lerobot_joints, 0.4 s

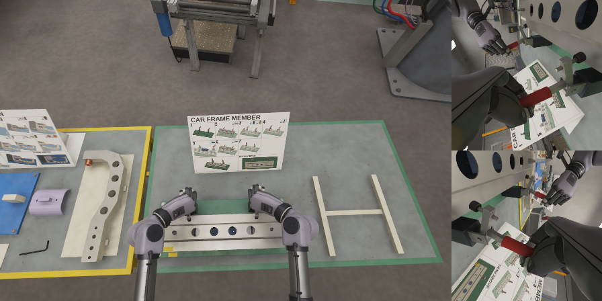R joints -15 -7 110 46 -55 -131, 447 -117 203, 83 3 -55, -3 100 0, 0, tips 16 43 123, 21 53 125, 5 44 122, -12 43 55, -28 40 51. L joints -18 -4 111 47 -50 -129, 437 144 201, 84 3 -54, -4 100 0, 0, tips 15 -41 123, 21 -50 124, 5 -44 121, -12 -43 56, -28 -40 51. Torso joints 713. Base. Head 0 64. Camera 222 0 985, 44 0 -90, 0 -100 0
{"right_j1.pos": -14.7, "right_j2.pos": -7.2, "right_j3.pos": 109.6, "right_j4.pos": 46.0, "right_j5.pos": -54.6, "right_j6.pos": -130.7, "right_grip.pos": 0, "right_thumb_x.pos": 15.6, "right_thumb_y.pos": 43.3, "right_thumb_z.pos": 122.6, "right_index_x.pos": 20.9, "right_index_y.pos": 52.6, "right_index_z.pos": 125.0, "right_middle_x.pos": 5.0, "right_middle_y.pos": 44.4, "right_middle_z.pos": 122.0, "right_ring_x.pos": -11.8, "right_ring_y.pos": 42.9, "right_ring_z.pos": 55.5, "right_little_x.pos": -27.7, "right_little_y.pos": 39.9, "right_little_z.pos": 50.8, "left_j1.pos": -17.6, "left_j2.pos": -4.5, "left_j3.pos": 111.3, "left_j4.pos": 47.2, "left_j5.pos": -49.6, "left_j6.pos": -128.5, "left_grip.pos": 0, "left_thumb_x.pos": 15.4, "left_thumb_y.pos": -41.3, "left_thumb_z.pos": 122.6, "left_index_x.pos": 20.7, "left_index_y.pos": -49.9, "left_index_z.pos": 124.5, "left_middle_x.pos": 5.0, "left_middle_y.pos": -44.2, "left_middle_z.pos": 121.2, "left_ring_x.pos": -11.8, "left_ring_y.pos": -43.1, "left_ring_z.pos": 55.6, "left_little_x.pos": -27.7, "left_little_y.pos": -40.1, "left_little_z.pos": 50.6, "t1.pos": 712.9, "forward.pos": 0.0, "left.pos": 0.0, "turn_left.pos": 0.0, "pan.pos": -0.1, "tilt.pos": 63.9}

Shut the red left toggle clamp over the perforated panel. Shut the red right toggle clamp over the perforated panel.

{"right_j1.pos": -17.7, "right_j2.pos": -6.0, "right_j3.pos": 111.0, "right_j4.pos": 51.2, "right_j5.pos": -50.9, "right_j6.pos": -136.8, "right_grip.pos": 0, "right_thumb_x.pos": 16.8, "right_thumb_y.pos": 64.3, "right_thumb_z.pos": 112.6, "right_index_x.pos": 19.9, "right_index_y.pos": 35.4, "right_index_z.pos": 117.8, "right_middle_x.pos": 5.0, "right_middle_y.pos": 37.4, "right_middle_z.pos": 117.5, "right_ring_x.pos": -11.6, "right_ring_y.pos": 42.5, "right_ring_z.pos": 55.9, "right_little_x.pos": -27.5, "right_little_y.pos": 40.0, "right_little_z.pos": 50.7, "left_j1.pos": -20.8, "left_j2.pos": -4.6, "left_j3.pos": 112.5, "left_j4.pos": 51.7, "left_j5.pos": -46.0, "left_j6.pos": -135.6, "left_grip.pos": 0, "left_thumb_x.pos": 19.1, "left_thumb_y.pos": -64.4, "left_thumb_z.pos": 111.7, "left_index_x.pos": 19.8, "left_index_y.pos": -36.0, "left_index_z.pos": 118.1, "left_middle_x.pos": 5.0, "left_middle_y.pos": -38.3, "left_middle_z.pos": 118.1, "left_ring_x.pos": -11.6, "left_ring_y.pos": -43.2, "left_ring_z.pos": 55.6, "left_little_x.pos": -27.5, "left_little_y.pos": -40.2, "left_little_z.pos": 50.5, "t1.pos": 713.0, "forward.pos": -0.1, "left.pos": 0.0, "turn_left.pos": 0.0, "pan.pos": 0.1, "tilt.pos": 64.0}
